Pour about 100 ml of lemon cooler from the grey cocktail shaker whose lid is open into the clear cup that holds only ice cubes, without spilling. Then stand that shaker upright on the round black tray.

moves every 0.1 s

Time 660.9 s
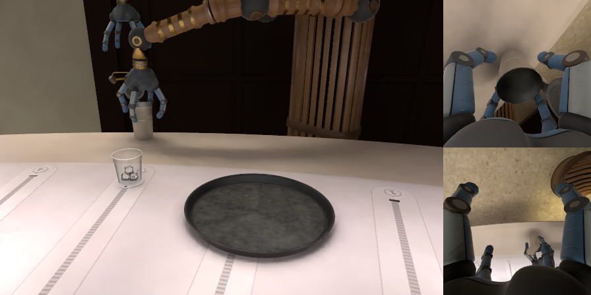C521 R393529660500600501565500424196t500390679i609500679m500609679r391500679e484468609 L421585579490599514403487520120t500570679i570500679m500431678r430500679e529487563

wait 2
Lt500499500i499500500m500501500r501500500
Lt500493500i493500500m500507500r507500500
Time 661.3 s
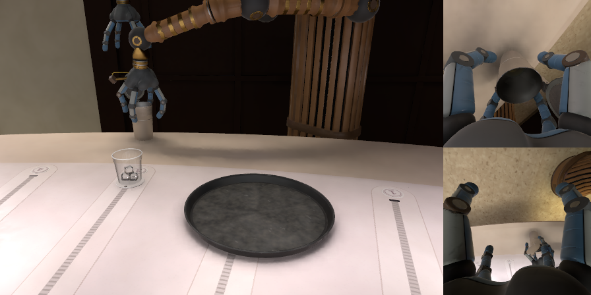C521 R393529661500600501565500424196t500390679i609500679m500609679r391500679e484468609 L421585579490599514403487520119t500569679i569500679m500431679r431500679e529487563

Lt500488500i488500500m500512500r512500500
Lt500488500i488500500m500512500r512500500
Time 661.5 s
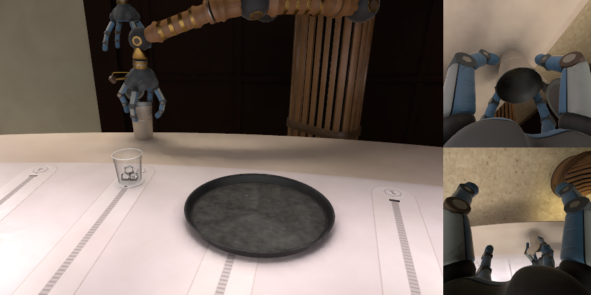C521 R393529660500600501565500424196t500390679i609500679m500609679r391500679e484468609 L421585579490599514403487520102t500561679i561500679m500439679r439500679e529487563

Lt500488500i488500500m500512500r512500500
Lt500488500i488500500m500512500r512500500
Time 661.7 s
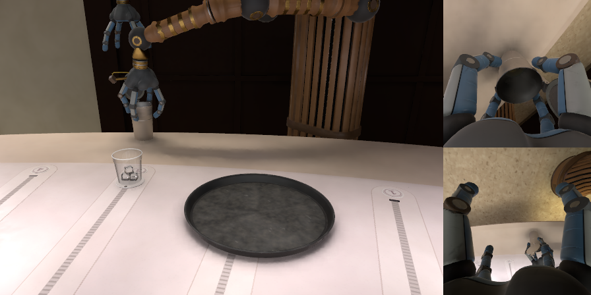C521 R393529660500600501565500424196t500390679i609500679m500609679r391500679e484468609 L421585579490599514403487520092t500555679i556500679m500444679r444500679e529487563

Lt500488500i488500500m500512500r512500500
Lt500500499m500511500r512500500
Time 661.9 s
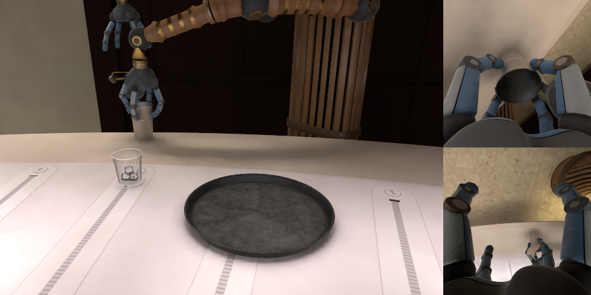C521 R393529660500600501565500424196t500390679i609500679m500609679r391500679e484468609 L421585579490598514403487520080t500550680i551500680m500451679r451500680e529487563

Lt500492497i489500496m500509497r510500497
Lt500480492i473500489m500524490r524500489
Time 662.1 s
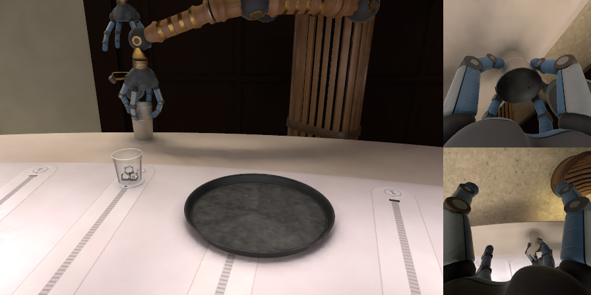C521 R393529660500600501565500424196t500390679i609500679m500609679r391500679e484468609 L421585579490599514403488520079t500550679i550501679m500452679r452500679e529487563

Lt500468487i459499480m500537482r538499481
L502495500t500468487i458500480m500539481r540500480
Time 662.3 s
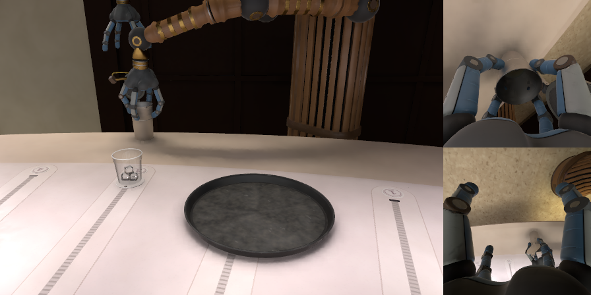C521 R393529660500600501565500424196t500390679i609500679m500609679r391500679e484468609 L421586579490599514403488520077t500548678i549500679m500452678r453499678e529487563

L503491499500500500500t500470487
L503484494500501500500m501540481r539502481
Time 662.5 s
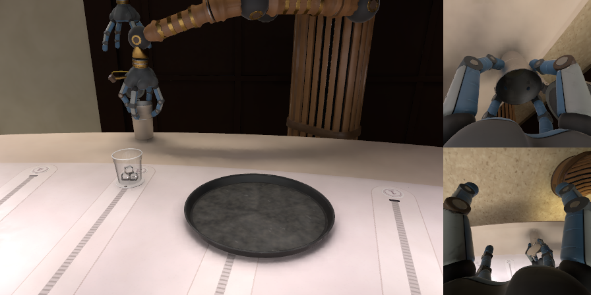C521 R393529660500600501565500424196t500390679i609500679m500609679r391500679e484468609 L421584579491599514403488521076t500548678i549500679m500452678r453499678e529486563

L503478488
L503474477499502502500
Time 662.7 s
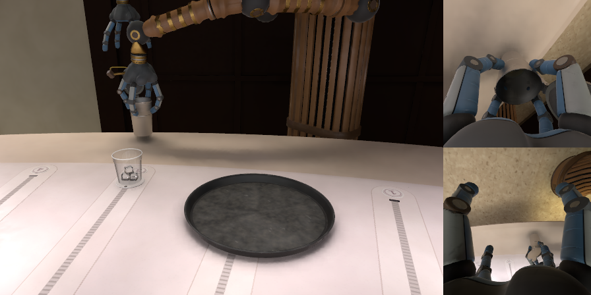C521 R393529661500600501565500424196t500390679i609500679m500609679r391500679e484468609 L421579576490599514403488522076t500548678i549500679m500452678r453499678e530484562

L503475466497503505500
L503478457496503508500e511485477
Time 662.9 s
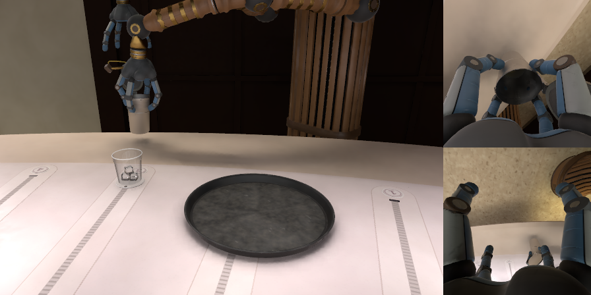C521 R393529661500600501565500424196t500390679i609500679m500609679r391500679e484468609 L421575569488599512404485524076t500548678i549500679m500452678r453499678e532480556

L502482451495503509500
L502485448494503510500
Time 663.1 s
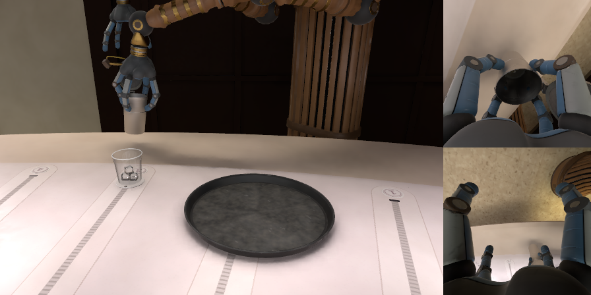C521 R393529660500600501565500424196t500390679i609500679m500609679r391500679e484469609 L421572558481598508406480527076t500548678i549500679m500452678r453499678e536476550

L502486448494503511500e517489471
L503489447494503512500
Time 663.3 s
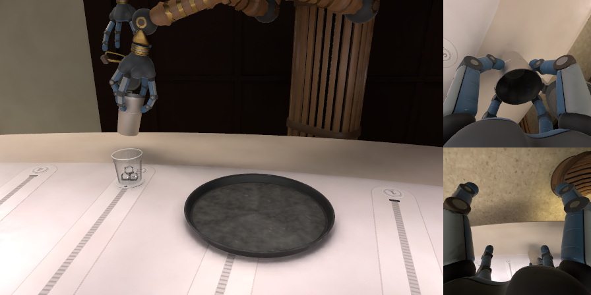C521 R393528660500600501565500424196t500390679i609500679m500609679r391500679e484468609 L420570546473596504408473530076t500548678i549500679m500452678r453499678e540472543

L503490447494503512500
L504494447495503512500e517504474
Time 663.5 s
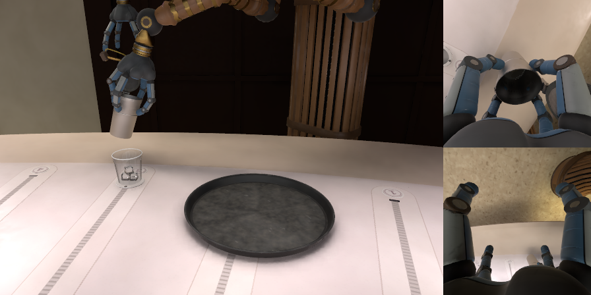C521 R393529661500600501565500424196t500390679i609500679m500609679r391500679e483468609 L420568534465594501412467534076t500548678i549500679m500452678r453499678e545469535

L503493447495503512500
L503494447494503512500
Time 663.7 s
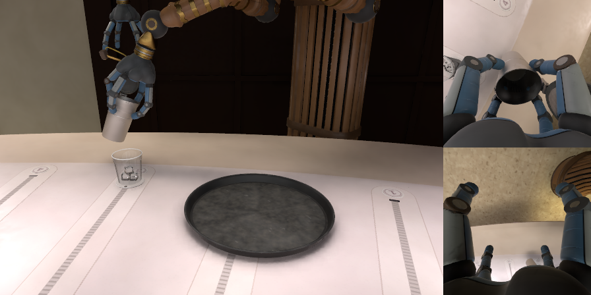C521 R393529660500600501565500424196t500390679i609500679m500609679r391500679e483468609 L419567522457590498416460537076t500548678i549500679m500452678r453499678e550469530

L503496448494503513500t500471488r539503481
L504497448494503513500e517516477
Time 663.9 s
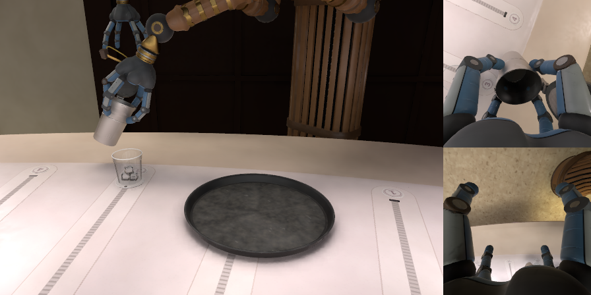C521 R393529660500600501565500424196t500390679i609500679m500609679r391500679e483468609 L419566507446584495422453542076t500548678i549500679m500452678r453499678e555470524

L505498447495503513500
L505499447495503514500
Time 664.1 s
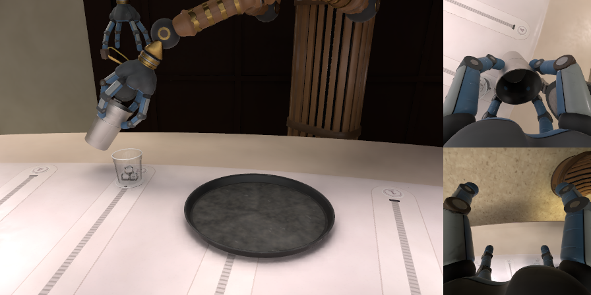C521 R393528660500600501565500424196t500390679i609500679m500609679r391500679e483468609 L419566498441580494427449545076t500548678i549500678m500452678r453499678e559473518

L506502446494503514500e520534479
L505502449494503514500
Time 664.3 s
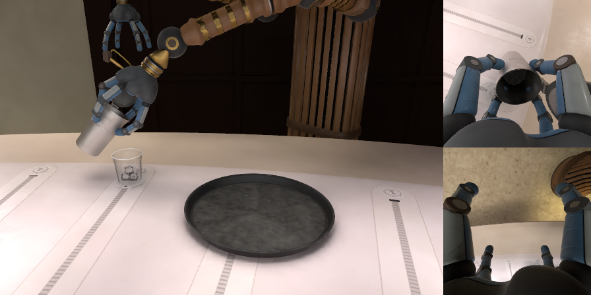C521 R393529660500600501565500424196t500390679i609500679m500609679r391500679e483468609 L419566486433573492433444549076t500548678i549500678m500452678r453499678e564479513

L505504454495503514500
L506506463496502513500m502540481r539504481
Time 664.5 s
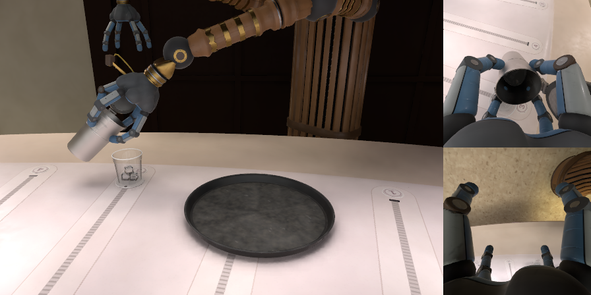C521 R393529660500600501565500424196t500390679i609500679m500609679r391500679e483468609 L420568473424565491442439554076t500548678i549500678m500452678r453499678e569487509

L506508471497502511500
L504506482497501509500
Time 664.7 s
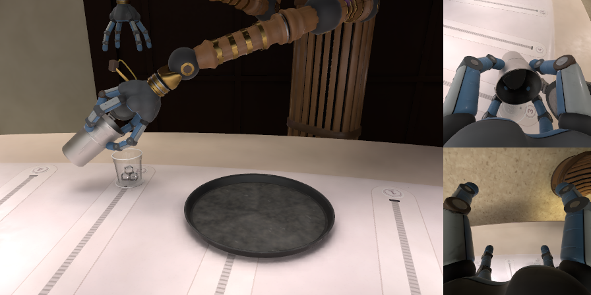C521 R393528660500600501565500424196t500390679i609500679m500609679r391500679e483468609 L420570467420559491447436556076t500548678i549500678m500453678r453499678e572496507

L504505491498500506500
L502501499
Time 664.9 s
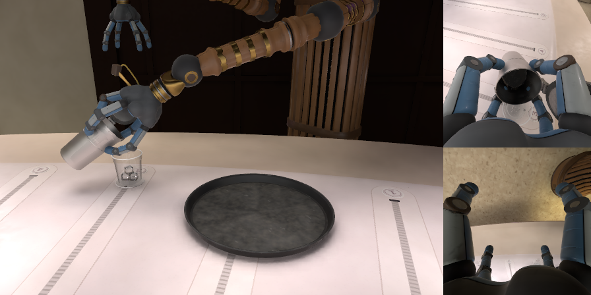C521 R393528660500600501565500424196t500390679i609500679m500609679r391500679e483468609 L420571465418556491449435557076t500548678i549500678m500453678r453499678e574501506

L502499502499500502500
L502497503
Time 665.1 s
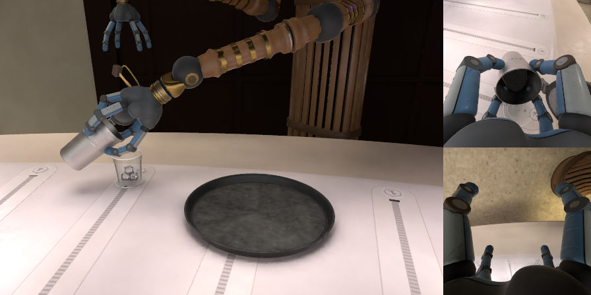C521 R393528660500600501565500424196t500390679i609500679m500609679r391500679e483468609 L420571465417556490450435557076t500548678i549500678m500453678r453499678e574502506

hold
hold
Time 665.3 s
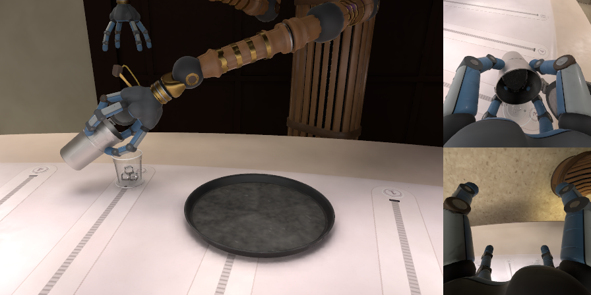C521 R393528660500600501565500424196t500390679i609500679m500609679r391500679e483468609 L420571465417556490450435557076t500548678i549500678m500453678r453499678e574502506

L502497502500500501500i459499480m503540480r539505481
hold
